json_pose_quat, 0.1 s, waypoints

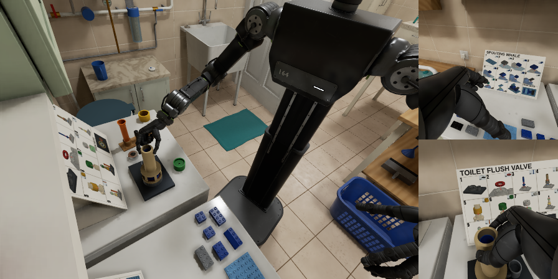R 528 -277 1042, 50 49 -71, 71 -70 1, 21, tips 11 18 104, 12 65 106, 5 38 53, -8 35 48, -18 34 43. L 463 284 1257, 22 -61 -77, -94 -34 1, 81, tips 13 10 103, 18 -89 104, 3 -90 105, -11 -90 102, -24 -88 86. Base. Camera 749 149 1581, -56 -42 -71, -67 73 9
{"right": {"position": [0.528, -0.277, 1.042], "rotation": [0.143, -0.854, -0.357, -0.351], "gripper": 0.021, "thumb": [0.011, 0.018, 0.104], "index": [0.012, 0.065, 0.106], "middle": [0.005, 0.038, 0.053], "ring": [-0.008, 0.035, 0.048], "little": [-0.018, 0.034, 0.043]}, "left": {"position": [0.463, 0.284, 1.257], "rotation": [0.199, 0.770, -0.538, 0.279], "gripper": 0.081, "thumb": [0.013, 0.010, 0.103], "index": [0.018, -0.089, 0.104], "middle": [0.003, -0.090, 0.105], "ring": [-0.011, -0.090, 0.102], "little": [-0.024, -0.088, 0.086]}, "base": [0.000, 0.000, 0.000]}

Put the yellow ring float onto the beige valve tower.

{"right": {"position": [0.527, -0.281, 1.041], "rotation": [0.161, -0.838, -0.389, -0.346], "gripper": 0.006, "thumb": [0.015, 0.035, 0.100], "index": [0.016, 0.039, 0.099], "middle": [0.005, 0.038, 0.054], "little": [-0.018, 0.035, 0.043]}, "left": {"position": [0.463, 0.279, 1.257], "rotation": [0.198, 0.770, -0.539, 0.278]}}
